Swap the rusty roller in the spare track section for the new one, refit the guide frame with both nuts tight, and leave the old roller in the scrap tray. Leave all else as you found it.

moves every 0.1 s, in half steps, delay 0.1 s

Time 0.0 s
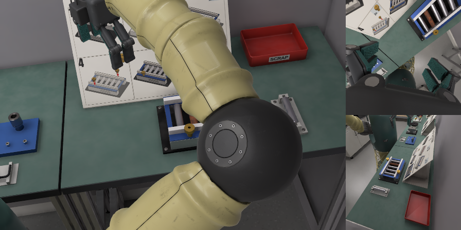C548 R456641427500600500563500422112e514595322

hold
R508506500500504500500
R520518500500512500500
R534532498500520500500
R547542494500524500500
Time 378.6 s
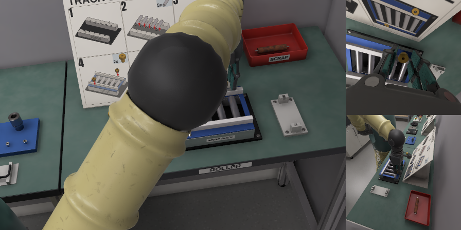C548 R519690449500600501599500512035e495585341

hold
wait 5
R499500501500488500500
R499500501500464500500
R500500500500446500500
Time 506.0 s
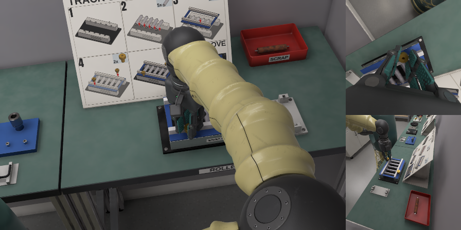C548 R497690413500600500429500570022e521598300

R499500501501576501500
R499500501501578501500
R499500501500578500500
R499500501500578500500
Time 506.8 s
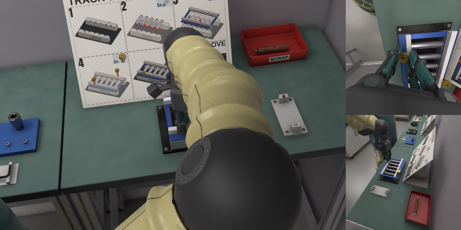C548 R497690413500600501539499592022e504581304

R499498501500576500500
R499498501500576500500
R499498501500578500500
R499498501500578500500
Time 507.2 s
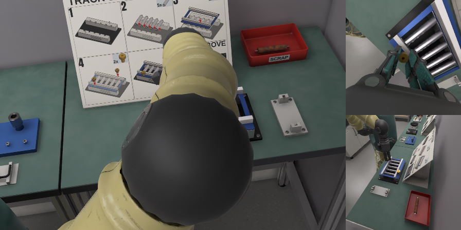C548 R497690413500600501584499554022e492572308

R499498501500558500500
R499498501500528500500
hold
hold
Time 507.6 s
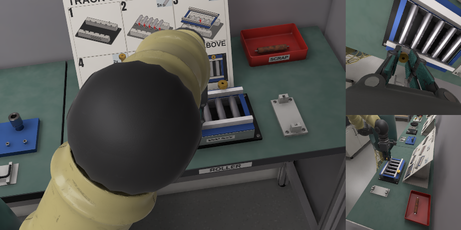C548 R497690413500600502598499522022e486569311

R500500500500500500514
R500500500500500500513
hold
hold
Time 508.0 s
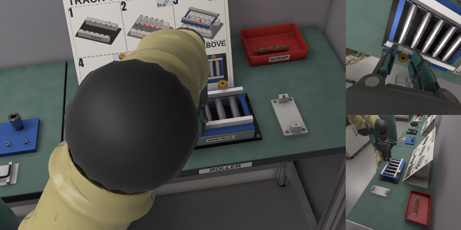C548 R497690413500600502598499521036e486568311

hold
hold
hold
hold
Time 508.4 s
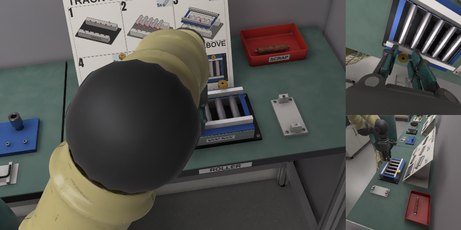C548 R497690413500600502598499522035e486569311

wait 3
R499500501500486500500
R499500501500462500500
R500500500500446500500
R500500500500440500500
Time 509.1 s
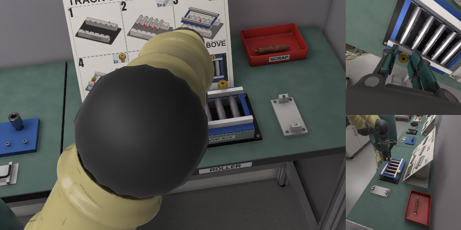C548 R496690413500600502592499540035e492572308

R500500500500438500500
R500500500500440500500
R500500500500440500500
R500500500501440499500
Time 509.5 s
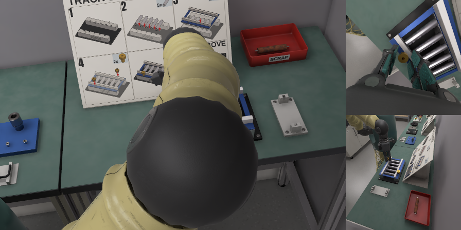C548 R497690413500600501564499577035e502579305

R500500500501440499500
R499500501500442500500
R499500501499442499500
R500500500499440499500
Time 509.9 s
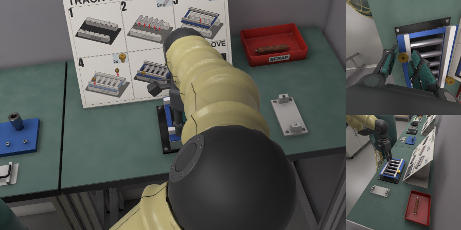C548 R497690413500600502522499597035e510585303

R500500500500440500500
R500500500500440500500
R499500501500440500500
R497500500500440500500
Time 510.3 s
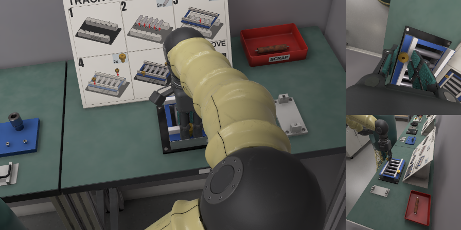C548 R497690413500600501476499597035e516592301

R500500500500440500500
R500500500500442500500
R500500500500442500500
R499500499499440499500
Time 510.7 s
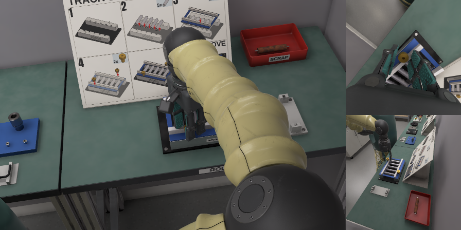C548 R497690413499600501435499576035e522599300

R499500501500440500500
R499500501500440500500
R500500500500440500500
R500500500500440500500
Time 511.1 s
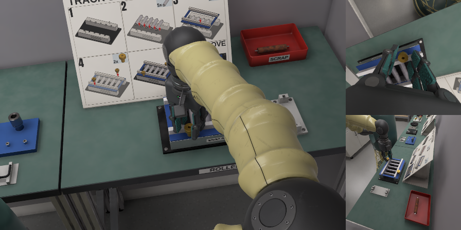C548 R497690413500600500408499539035e526605300

R500500500500440500500
R500500500499440499500
R499500499499442499500
R499500501500456500500
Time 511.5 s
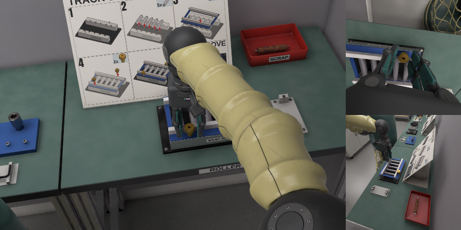C548 R497690413500600500400500493035e530610300

R500500500500478500500
hold
R499500501
hold
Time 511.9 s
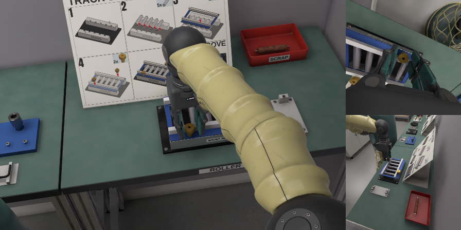C548 R497690413500600500402500478035e531611300

hold
hold
hold
R500500500500500500465
hold
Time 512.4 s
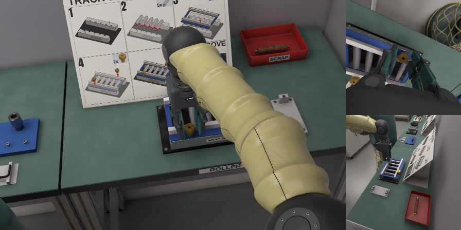C548 R497690413500600500402500478035e531611300

hold
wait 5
R499500501
hold
hold
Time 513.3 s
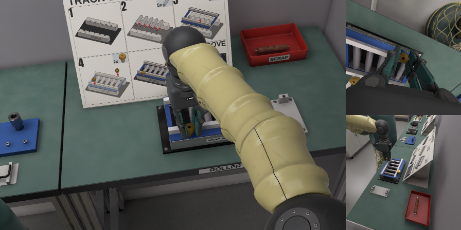C548 R497690413500600500402500478022e530611300

hold
hold
hold
hold
R500500500
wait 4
R500500500500518500500
R500500500500550500500
R499500501500572500500
R499500501500578500500
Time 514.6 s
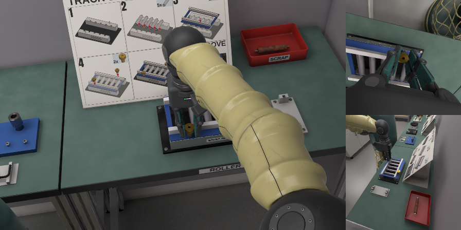C548 R497690413500600500401500511022e528607300

R499500501501578501500
R500500500501576501500
R500500500500576500500
R500500500500578500500
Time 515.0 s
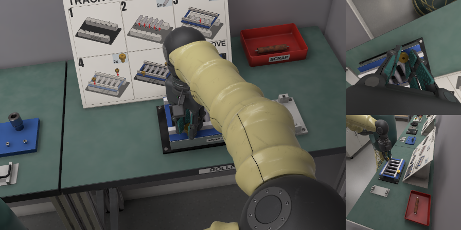C548 R497690413500600500424499565022e522599300

R499500501500578500500
R499500501500578500500
R499500501501576501500
R499500501501576501500
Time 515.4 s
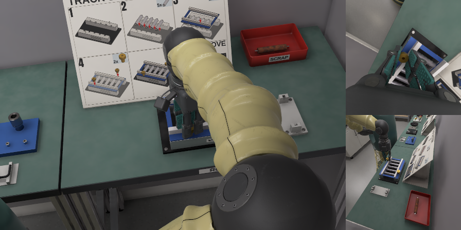C548 R497690413499600501474499596022e515591301

R499500501500578500500
R499500501500578500500
R499500501500576500500
R499500501500576500500
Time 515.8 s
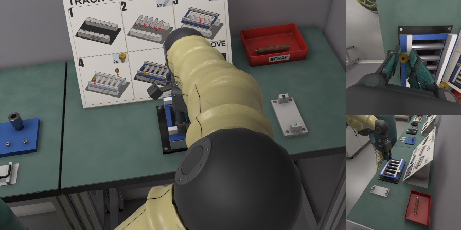C548 R497690413499600501532499595022e506582304

R499500501500578500500
R499500501500578500500
R499500501500578500500
R499500501500576500500
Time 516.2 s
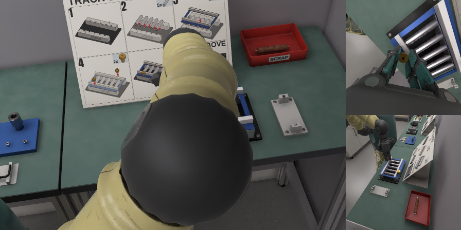C548 R497690413500600502580499559022e494573308

R499500501500576500500
R499498501500560500500
R499498501500528500500
hold
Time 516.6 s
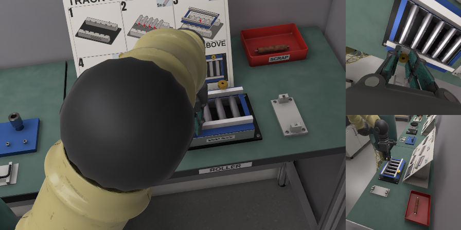C548 R497690413500600502598499521022e484568311

hold
R500500500500500500515
R500500500500500500513
hold
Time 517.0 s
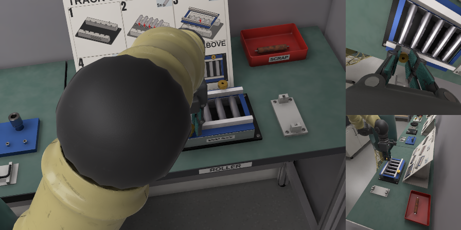C548 R497690413501600502598499521037e484568311

hold
hold
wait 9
R499500501500486500500
R499500501500462500500
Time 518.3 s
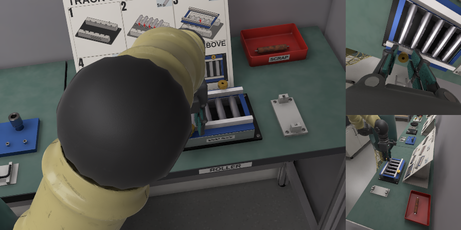C548 R497690413500600502597499523035e485568311

R500500500500446500500
R501500499500440500500
R500498500500438500500
R499500501500440500500
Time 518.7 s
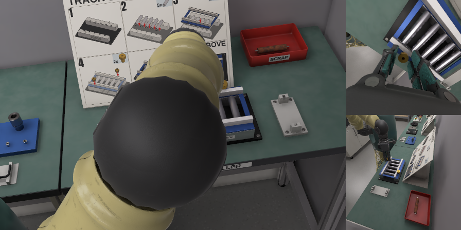C548 R497690413500600502580499560035e495574307

R500500500500442500500
R500500500500440500500
R500500500500440500500
R500500500500440500500
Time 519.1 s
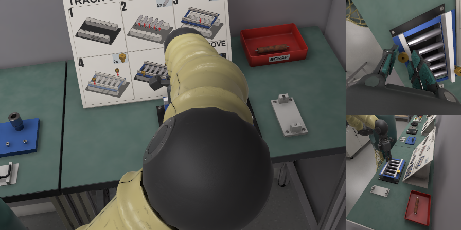C548 R497690413499600502544499590035e505581304

R497500500500440500500
R497500500501442499500
R500500500501440499500
R500500500500440500500
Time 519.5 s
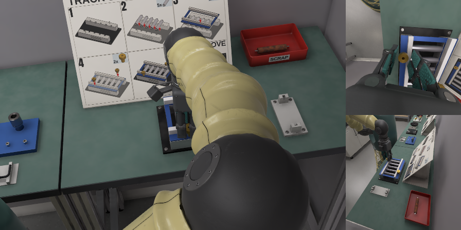C548 R496690413499600502500498600035e512588301

R500502500499440499500
R499500501499440499500
R499498501500442500500
R500500500500442500500
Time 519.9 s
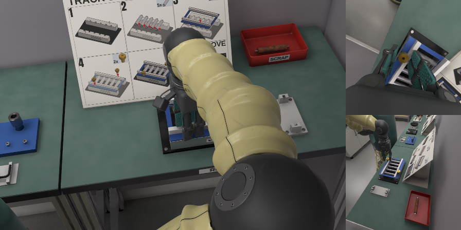C548 R496690413499600501455499589035e519595301

R500502500500440500500
R500502500500440500500
R500500500500440500500
R499500501500440500500
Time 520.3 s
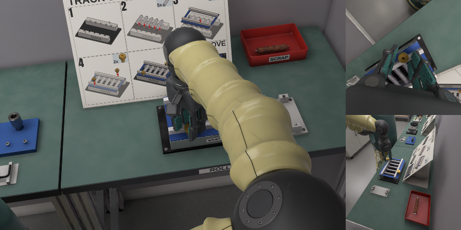C548 R497690413499600500420499559035e524601300

R499500501500440500500
R500500500499440499500
R500498500499440499500
R499500501500442500500
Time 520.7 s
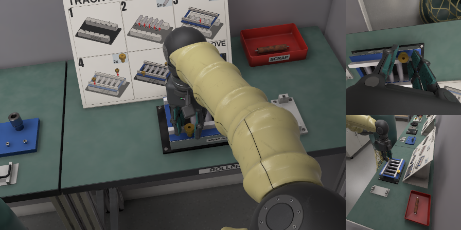C548 R497690413500600500401500517035e528606300

R500500500500442500500
R500502500500454500500
R500500500500478500500
hold
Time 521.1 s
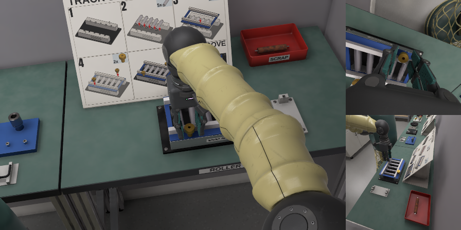C548 R497690413500600500402500479035e530610300

hold
R499500501
hold
hold
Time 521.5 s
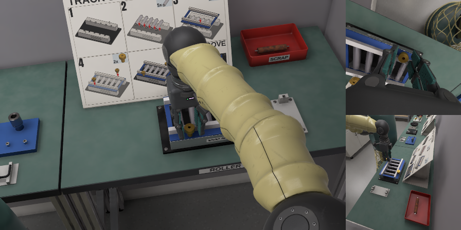C548 R497690413500600500402500479035e530610300

hold
R500500500500500500465
hold
hold
hold
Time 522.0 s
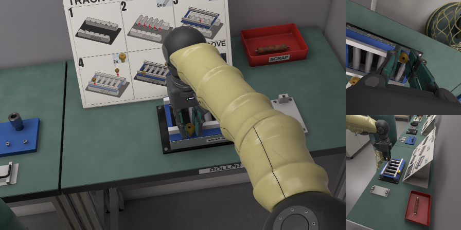C548 R497690413500600500402500479022e530610300

hold
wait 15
R499500501500518500500
R499500501500550500500
R499500501500570500500
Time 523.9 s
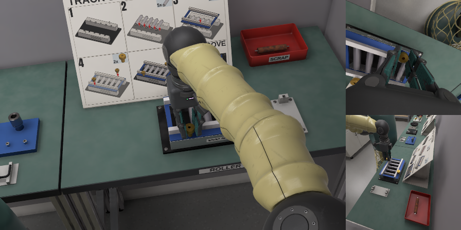C548 R497690413500600500401500490022e529608300

R500500500500576500500
R500500500500578500500
R500500500500578500500
R497500500500578500500
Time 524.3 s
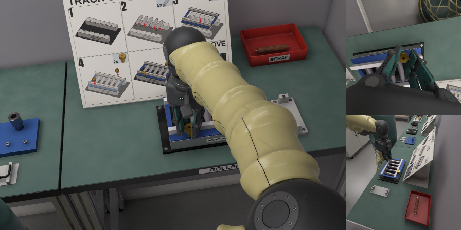C548 R497690413499600500412499547022e523600300

R497500500500578500500
R497500500501576501500
R499498501501576501500
R499498501501578501500
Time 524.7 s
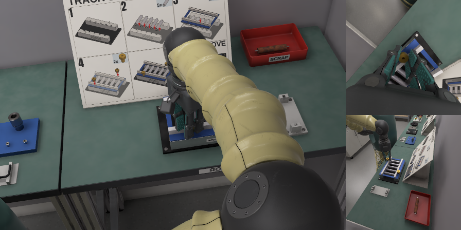C548 R497690413499600501453499588022e516592301

R499498501500578500500
R499498501500578500500
R499498501500576500500
R499498501500576500500
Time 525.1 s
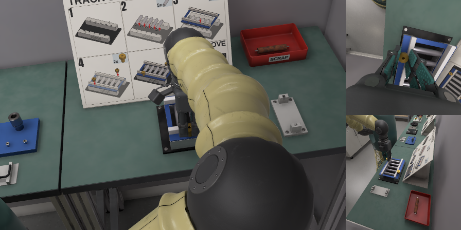C548 R497690413499600501511499599022e507583303

R499498501500578500500
R499498501500578500500
R499498501500576500500
R499498501500576500500
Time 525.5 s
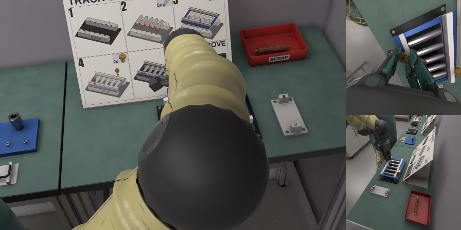C548 R497690413500600502565499576022e496575307

R499498501500578500500
R499498501500578500500
R499498501500560500500
R499498501500528500500
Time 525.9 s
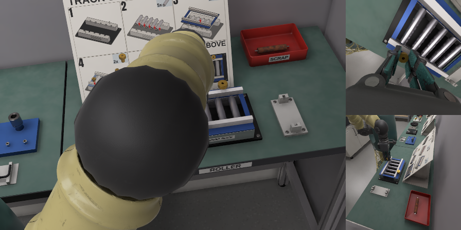C548 R497690413500600502596499527022e484567311

hold
hold
R499498501500498500514e477490511
hold
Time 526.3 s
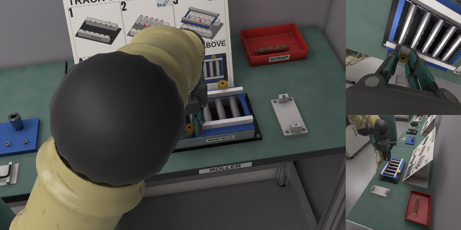C548 R497690413500600502598499520022e481566313

hold
hold
hold
hold
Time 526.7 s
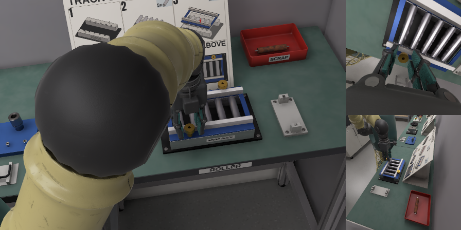C548 R497690413500600502598499521036e480566313

hold
hold
hold
hold
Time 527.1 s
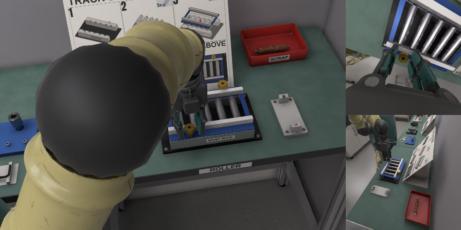C548 R496690413501600502598499521036e480566313

hold
R500500500500500500464
hold
hold
hold
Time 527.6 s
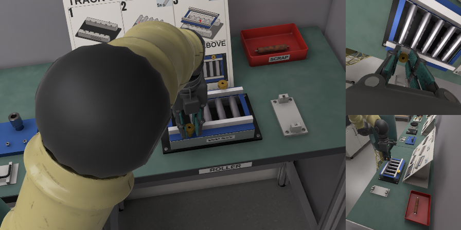C548 R497690413501600502598499521022e480566313

R500500500
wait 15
R500500500500500500514
R500500500500500500513
hold
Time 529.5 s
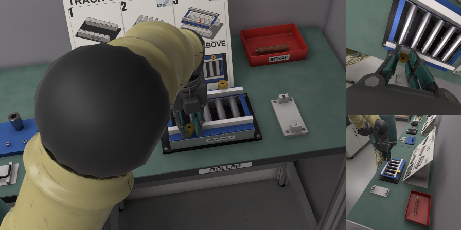C548 R497690413501600502598499521029e480566313

hold
hold
hold
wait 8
R500500500500486500500
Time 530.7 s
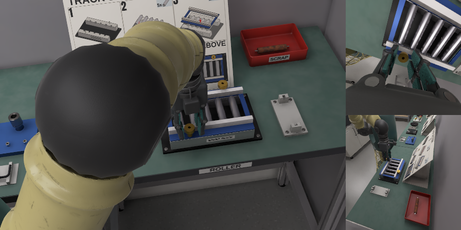C548 R497690413501600502598499521035e480566313

R499500501500462500500
R500500500500446500500
R500498500499440499500
R497500500500438497500
